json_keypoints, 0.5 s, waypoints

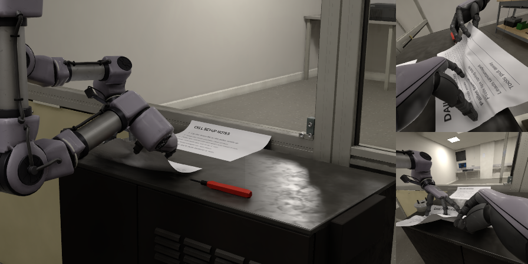R 451 -135 74, 14 71 -69, 97 3 24, 12, tips 21 39 125, 21 53 123, 5 80 125, -14 80 122, -35 80 110. L 518 13 12, -37 -2 -93, -11 99 2, 96, tips 16 9 124, 24 -87 125, 5 -151 105, -20 -142 100, -44 -121 86. Base. Camera -658 -1195 515, 76 60 -25, 63 -78 1
{"right": {"points": [434.0, -220.7, 156.9, 435.9, -135.7, 70.7, 466.9, -134.8, 78.2], "thumb": [20.6, 39.2, 124.6], "index": [21.0, 52.8, 122.9], "middle": [5.0, 79.6, 125.3], "ring": [-13.7, 79.6, 121.8], "little": [-35.0, 79.9, 109.7]}, "left": {"points": [563.2, 15.3, 123.0, 511.8, 70.4, 13.1, 524.7, -44.9, 10.5], "thumb": [16.1, 8.9, 123.9], "index": [24.2, -87.1, 125.4], "middle": [5.0, -151.1, 104.5], "ring": [-19.8, -142.4, 99.9], "little": [-44.1, -121.3, 86.4]}, "base": [0.0, 0.0, 0.000]}

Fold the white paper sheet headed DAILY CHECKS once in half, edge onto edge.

{"right": {"points": [501.1, -219.3, 174.9, 477.7, -135.4, 91.8, 497.6, -134.7, 89.3], "thumb": [21.6, 46.2, 122.4], "index": [20.4, 45.9, 119.5], "middle": [5.0, 79.9, 125.2], "ring": [-14.1, 80.2, 121.8], "little": [-35.0, 80.1, 109.7]}, "left": {"points": [561.9, 14.3, 118.5, 510.4, 70.7, 9.2, 523.7, -44.5, 5.1], "thumb": [16.1, 13.3, 122.4], "index": [24.2, -91.7, 125.3], "middle": [5.0, -150.4, 104.3], "ring": [-19.6, -142.9, 100.2], "little": [-44.4, -121.5, 86.1]}}
